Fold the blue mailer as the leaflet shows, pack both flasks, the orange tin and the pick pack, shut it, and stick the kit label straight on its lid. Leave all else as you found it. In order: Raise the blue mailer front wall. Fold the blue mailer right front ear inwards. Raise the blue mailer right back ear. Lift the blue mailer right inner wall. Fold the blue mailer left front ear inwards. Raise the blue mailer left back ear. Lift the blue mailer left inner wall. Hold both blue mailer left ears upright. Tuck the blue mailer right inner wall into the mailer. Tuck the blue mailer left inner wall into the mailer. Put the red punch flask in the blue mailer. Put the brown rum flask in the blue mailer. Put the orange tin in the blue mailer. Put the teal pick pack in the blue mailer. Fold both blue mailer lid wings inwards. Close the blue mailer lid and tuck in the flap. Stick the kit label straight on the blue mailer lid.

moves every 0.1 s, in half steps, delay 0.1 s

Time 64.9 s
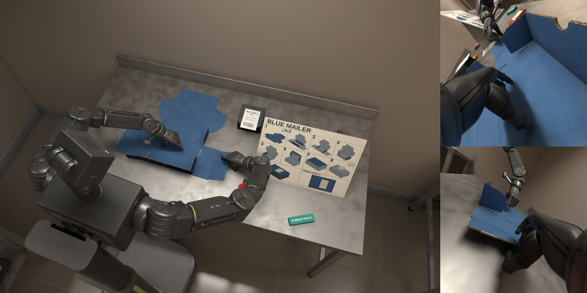C560 R509860429460591513427460555025t513513591i513566592m505536562r492534555l482533550e519795355 L446862453502600500402502519058t512511602i514416606m505464562r491467556l482467550e362782440

R453474517494500483500
R458452515 Li501507501
R464438512e527462480
R464430510 Li501508502
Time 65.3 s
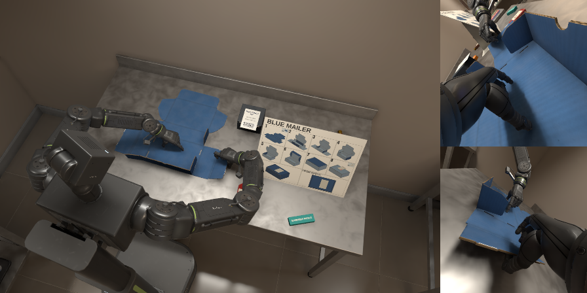C560 R502854431468594510424468556026t513513591i513566592m505536562r492534555l482533550e523790351 L446862453502600500402502519059t512511602i514416605m505464562r491467556l482467550e362782440

R459426513t501501500
R452428514502498501500
R443432517502496501500 Li501508502
R435438521502494501500t501501499 Lt504495501
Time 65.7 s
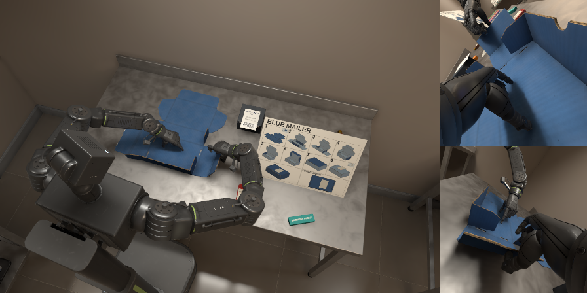C560 R494841433468594511423467555026t513512591i513566592m505536562r492534555l482533550e527784349 L446862453502600500402502519059t512511602i513416605m505464562r491467556l482467550e362782440

R427446525502492501500
R420456526502492501500e496484528
R418468527502492501500e491490535
R416482525502492501500e488494538 Li501507501
